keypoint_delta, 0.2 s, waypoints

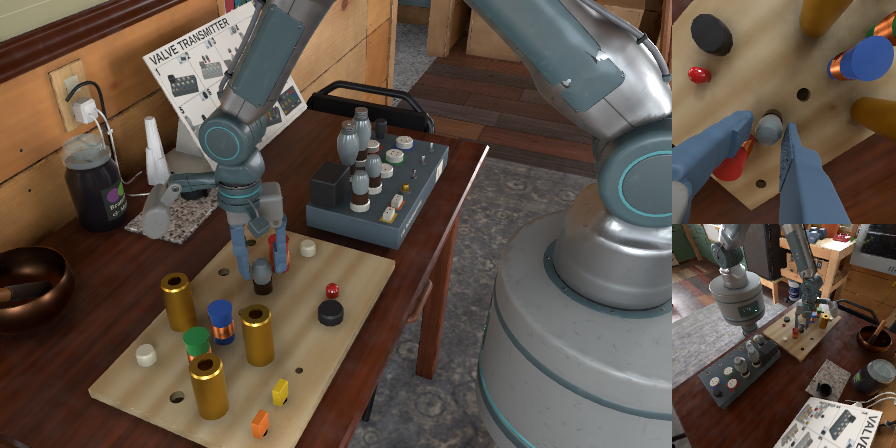R -141 629 733, 0 100 0, -98 0 -18, 39. Camera 696, 0 59 80, 100 0 0

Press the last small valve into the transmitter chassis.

R502510500499500501499500501
